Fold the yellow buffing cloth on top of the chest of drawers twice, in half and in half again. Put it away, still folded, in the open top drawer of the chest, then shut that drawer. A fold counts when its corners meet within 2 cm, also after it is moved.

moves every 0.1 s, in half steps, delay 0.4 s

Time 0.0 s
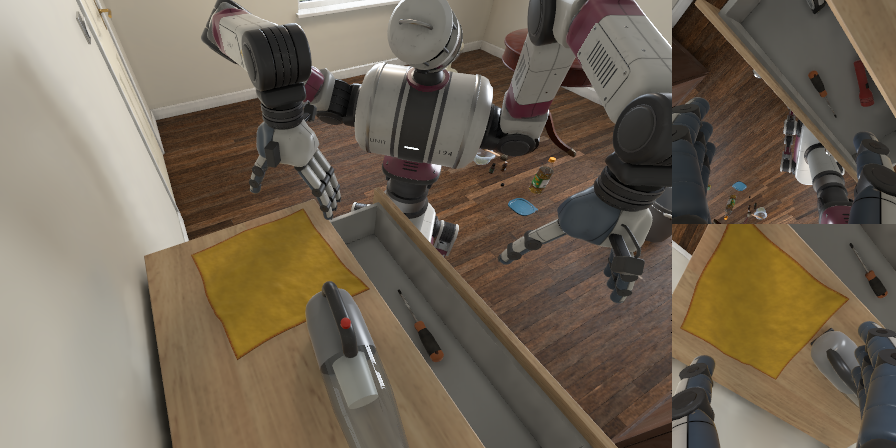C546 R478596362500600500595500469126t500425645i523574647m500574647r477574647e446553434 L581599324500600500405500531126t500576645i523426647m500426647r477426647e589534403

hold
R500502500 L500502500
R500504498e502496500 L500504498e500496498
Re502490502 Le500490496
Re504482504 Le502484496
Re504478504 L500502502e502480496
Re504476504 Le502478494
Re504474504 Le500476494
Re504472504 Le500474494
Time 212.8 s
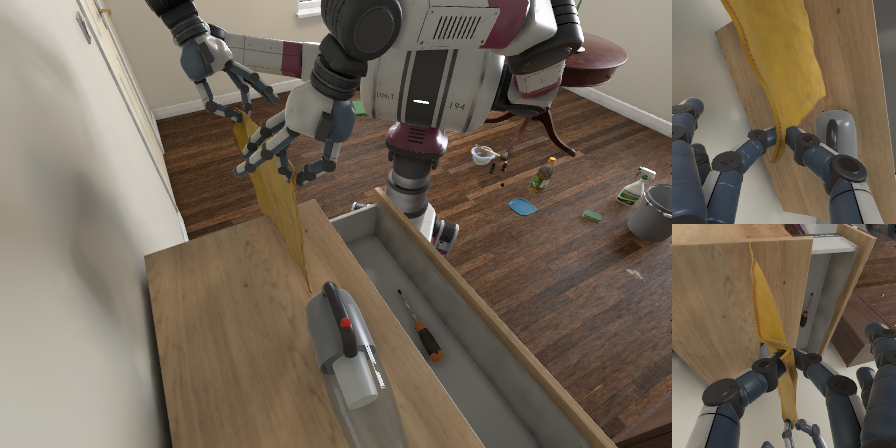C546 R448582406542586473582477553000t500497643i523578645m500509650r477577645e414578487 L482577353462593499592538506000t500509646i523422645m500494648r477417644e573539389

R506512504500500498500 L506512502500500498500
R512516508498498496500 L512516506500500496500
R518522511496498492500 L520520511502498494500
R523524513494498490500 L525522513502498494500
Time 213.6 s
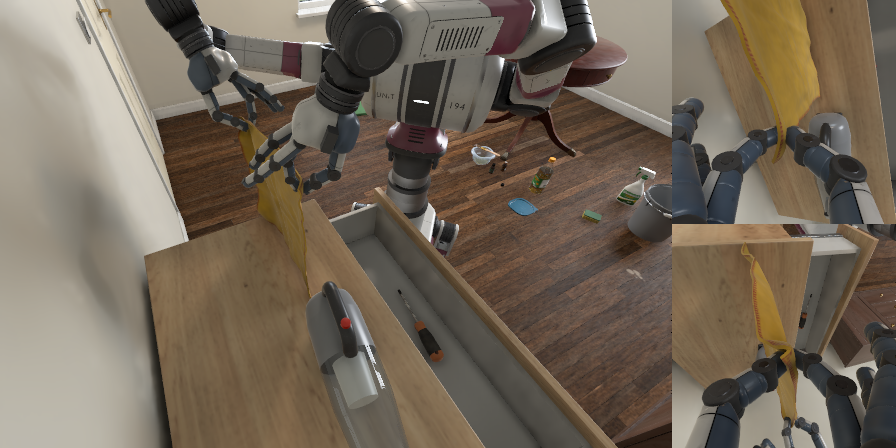C546 R450588408545585472581476554000t500497643i523578645m500509650r477577645e414580491 L484583354465594499593535507000t500509646i523422645m500494648r477417644e577537387

R533530519493494488500 L531532515502498490500
R535534521493492488500 L533534515500498490500
R535536521493492486500 L531534515500498490500
R535534519493492486500 L531534515502498490500
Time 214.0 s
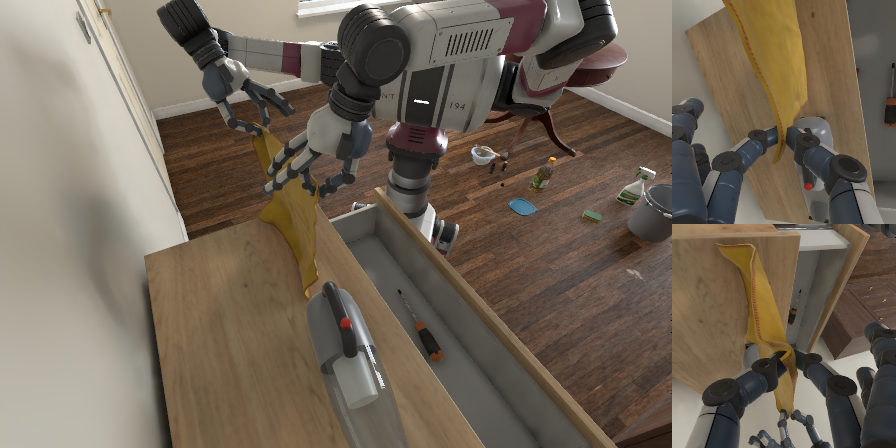C546 R456593411552580469577472557000t500497643i523578645m500509650r477577645e414583499 L491588357470595500595530508000t500509646i523422645m500494648r477417644e582535386

R535534519495492488500 L533536515502498490500
R535536519493492488500 L533536515502498490500
R535536521493492488500 L531536515502498490500
R531532519495492488500 L529532515500498492500e506490506
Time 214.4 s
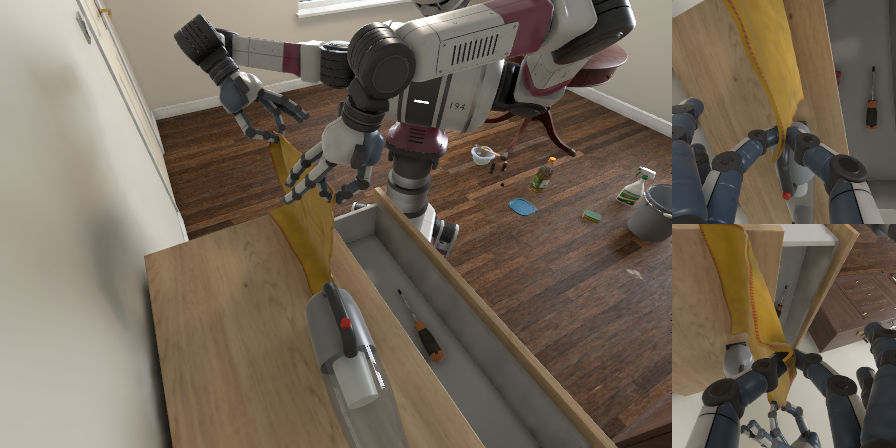C546 R464600415560573468572469562000t500497643i523578645m500509650r477577645e416586507 L497595361476597500597524510000t500508646i523422645m500494648r477417644e586533386

R527526515494494490500 L526526511500498492500e502486510
R516514509496496494500 L514514507e498492508
L504506502e498498502
R500502502 L500502498e498500500
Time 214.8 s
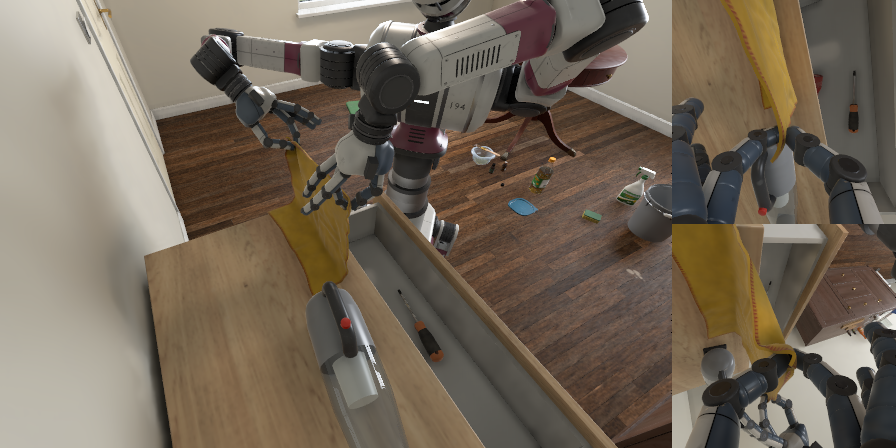C546 R472607419568566468565466568000t500497643i523578645m500509650r477577645e418587514 L504603364483598502598517512000t500508646i523422645m500494648r477417644e589532386

hold
hold
hold
hold
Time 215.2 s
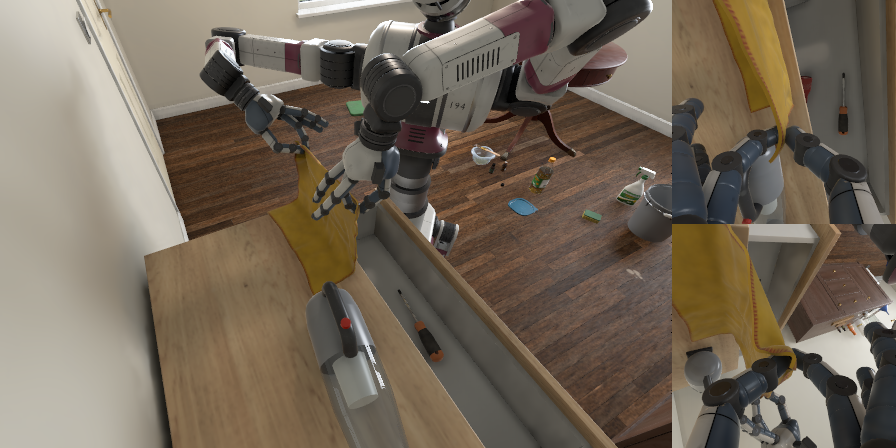C546 R476611421572562469561464571000t500497643i523578645m500509650r477577645e419587516 L508607366486599502598514513000t500508646i523422645m500494648r477417644e590530387

hold
hold
hold
hold
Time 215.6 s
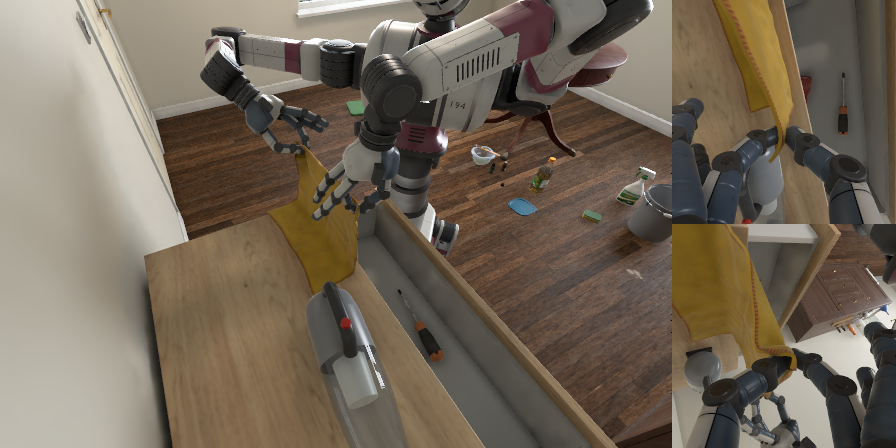C546 R476611421572562469561464571000t500497643i523578645m500509650r477577645e419587516 L508607366486599502598513513000t500508646i523422645m500494648r477417644e590530387

R500500502 L500500498
R508512506498498496500 L506512500
R516526511496496494500 L510526502
R521536513494496492500 L514536505500502500500e502500500
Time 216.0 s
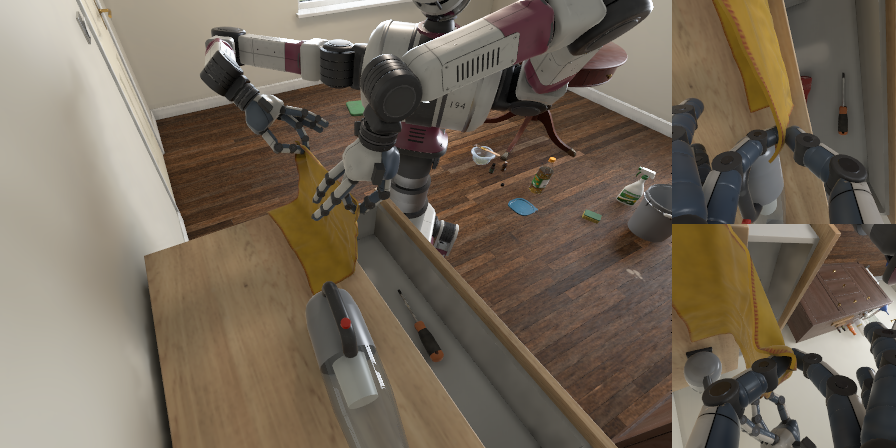C546 R476611421572562469561464571000t500497643i523578645m500509650r477577645e419587516 L508607366486599502598513513000t500508646i523422645m500494648r477417644e590530387

R521540513494496492500 L514540505e500502500
R514544509490496496500e507496516 L506544502500504500500e494508496
R506544504486498503500 L498548498498504498500e484516489
R492542500484500511500 L488546492498504498500e474522489
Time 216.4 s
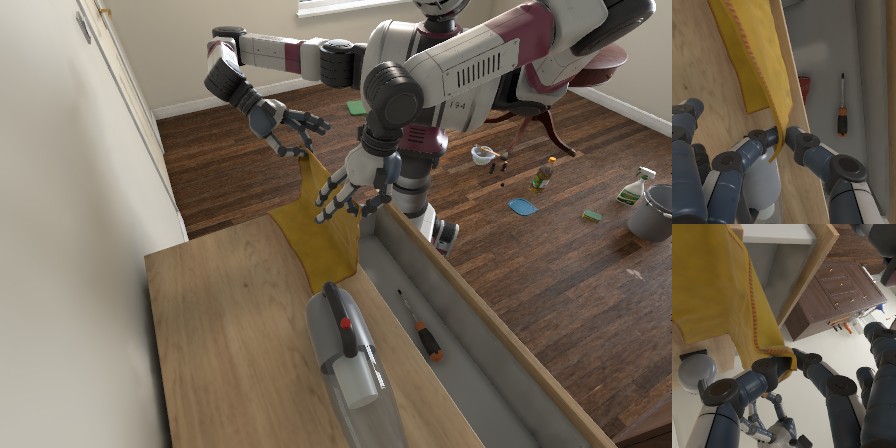C546 R479616422575558469559464573000t500497643i523578645m500509650r477577645e420588519 L510612367486599502598514513000t500508646i523422645m500494648r477417644e591530387

R482540495483500513500 L480544489498504498500
R474538491494508506500 L475542485498504498500
R471536487506518496500 L471540483498504498500
R469534487512524493500 L469536483
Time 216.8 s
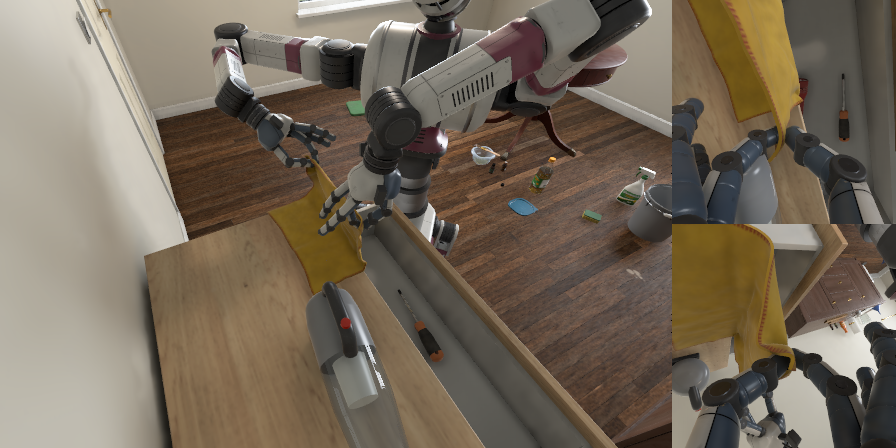C546 R481624423575556465558470576000t500497643i523578645m500509650r477577645e421587521 L510620367487599502599513510000t500508646i523422645m500494648r477417644e589532386

R467534487514526491500 L467534483500502500500
R467534487516526491500 L467534483500504500500
R467534487516526491500 L467534481498504498500
R469528487514524491500 L469530483
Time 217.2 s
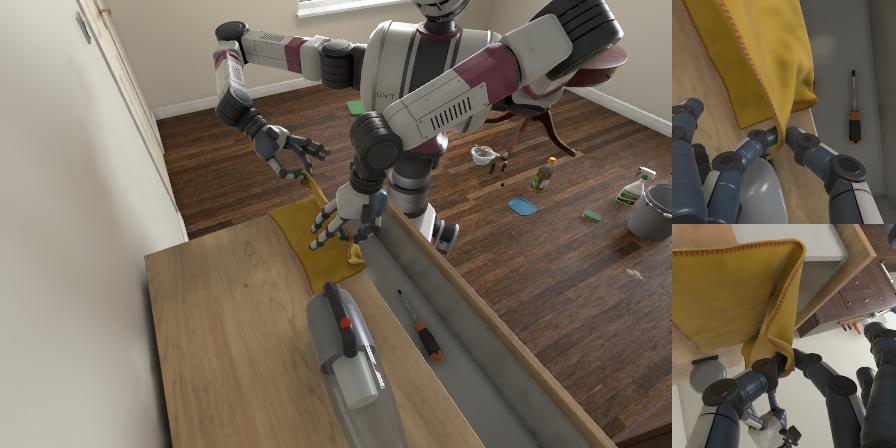C546 R476632421571557458564472571000t500497643i523578645m500509650r477577645e422588523 L505629364489599502599511507000t500508646i523422645m500494648r477417644e582538384

R472524489512522493500 L473526487498502500500
R484516493508514496500 L484516489
L494506494
L498500498
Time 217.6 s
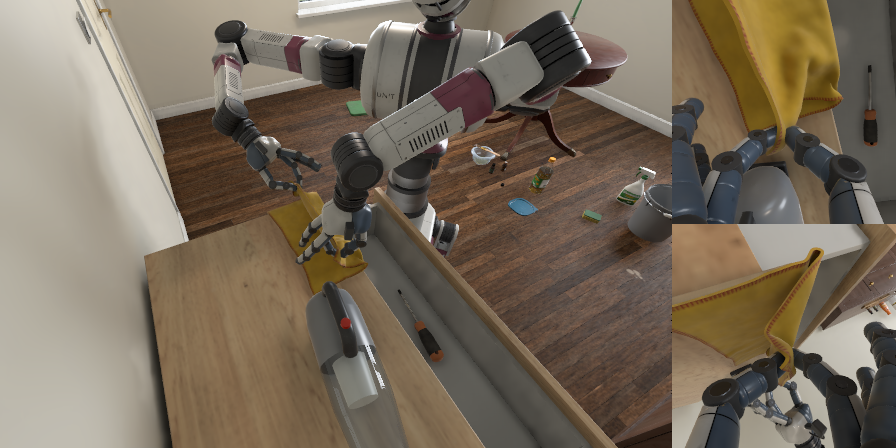C546 R468639417567557451574458553000t500497643i523578645m500509650r477577645e422588523 L497637361490599502599510505000t500508646i523422645m500494648r477417644e573548382

hold
hold
hold
hold
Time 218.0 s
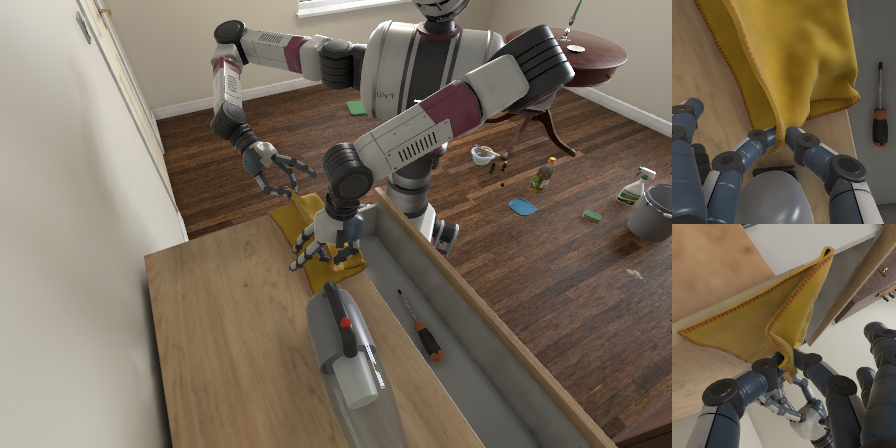C546 R466641416564557449576455547000t500497643i523578645m500509650r477577645e422587522 L495639360490599502599510505000t500508646i523422645m500494648r477417644e571550382

Le504508492
Le509516484
R498500500 L498502498e511522480
R490504498504506496500 L492506494
R484508493508514494500 L486514491
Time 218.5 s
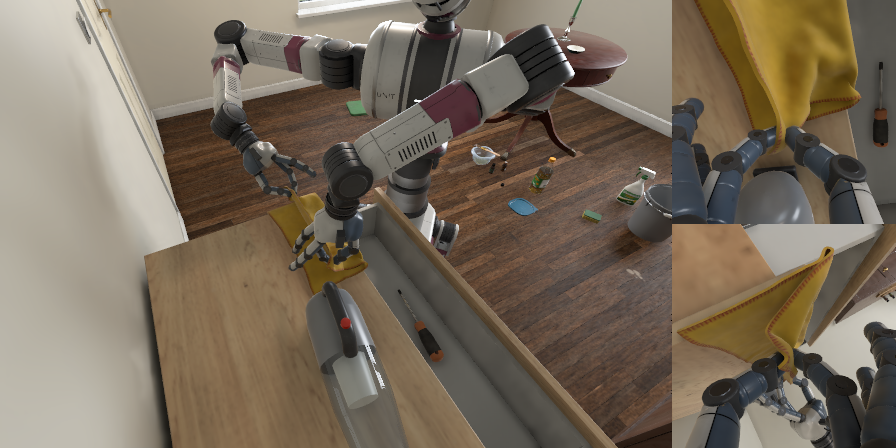C546 R466641416564557449576455547000t500497643i523578645m500509650r477577645e422587522 L495639360490599501599510505000t500508646i523422645m500494648r477417644e571551381

R480512491510518492500 L480518491500502500500
R480512491510518492500 L480518489
R480514493512518493500 L482518489
R480514493512518493500 L482520491
